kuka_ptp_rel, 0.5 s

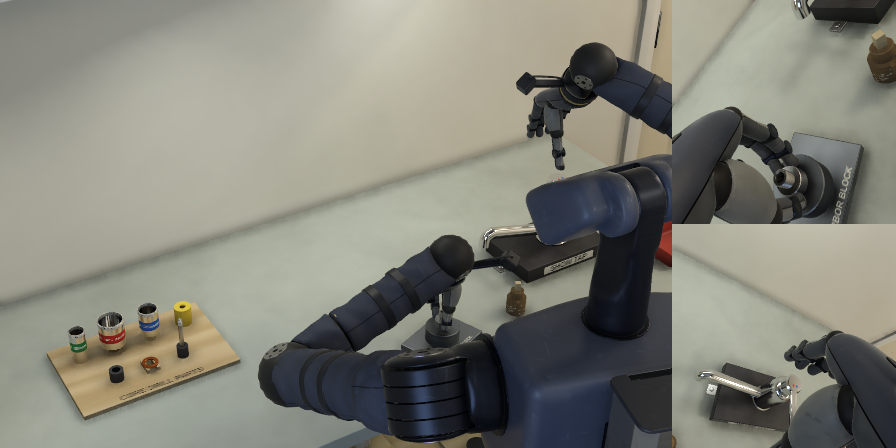R joints 102 34 -75 84 -111 88 -132, 640 -160 1170, 0 0 -100, 100 0 0, 96, tips 15 -12 123, 21 106 124, 4 106 125, -13 107 122, -28 104 102. L joints 57 26 -63 110 32 -91 60, 538 46 918, -1 -1 -100, -99 12 1, 23, tips 15 -26 124, 24 -64 125, 6 -64 125, -10 -43 56, -22 -41 51. Torso joints 681. Camera -918 562 2101, 82 -19 -54, -23 -97 -1

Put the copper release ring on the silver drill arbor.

R: PTP_REL {A1 0.09, A2 -0.19, A3 -0.01, A4 -0.20, A5 0.01, A6 0.07, A7 -0.04}
L: PTP_REL {A1 2.68, A2 4.59, A3 4.38, A4 3.11, A5 2.91, A6 -7.56, A7 5.01}
L: GRIP(45.6)
L: SET_thumb({thumb_x -0.2, thumb_y 11.6, thumb_z 0.2})
L: SET_index({index_x 0.2, index_y -13.2, index_z 0.2})
L: SET_middle({middle_x 0.1, middle_y -14.2, middle_z 0.2})
L: SET_ring({ring_x 0.2, ring_y 3.0, ring_z 4.4})
L: SET_little({little_x 0.1, little_y 1.6, little_z 4.7})
